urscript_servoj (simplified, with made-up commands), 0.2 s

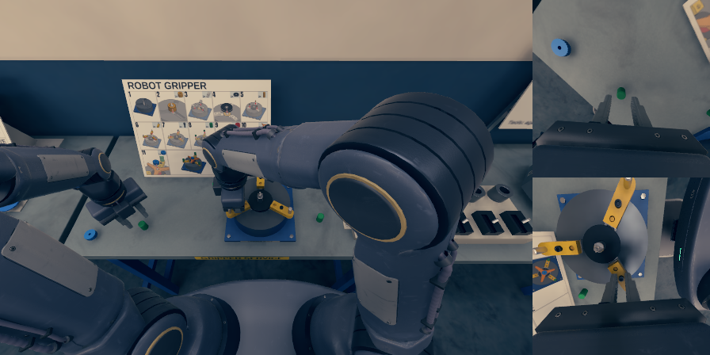R joints -66 41 -25 101 2 55 130, 344 74 100, 1 0 -100, -100 -4 -1, 13. L joints -25 12 -53 121 -12 43 26, 326 354 60, 0 0 -100, 70 -71 0, 35. Torso joints 502. Base. Head 0 54. Camera 45 1 645, 58 0 -81, 0 -100 0
right: servoj([-1.1460, 0.7147, -0.4428, 1.7634, 0.0367, 0.9571, 2.2684])
right: rq_move(226)
left: servoj([-0.4364, 0.2129, -0.9258, 2.1197, -0.2112, 0.7448, 0.4609])
left: rq_move(174)
set_torso([0.502])
set_base([0.000, 0.000, 0.0000])
set_head([-0.0023, 0.9504])

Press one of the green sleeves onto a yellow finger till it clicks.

right: servoj([-1.1510, 0.6994, -0.4463, 1.7571, 0.0319, 0.9782, 2.2685])
right: rq_move(200)
set_base([0.000, 0.000, 0.0002])
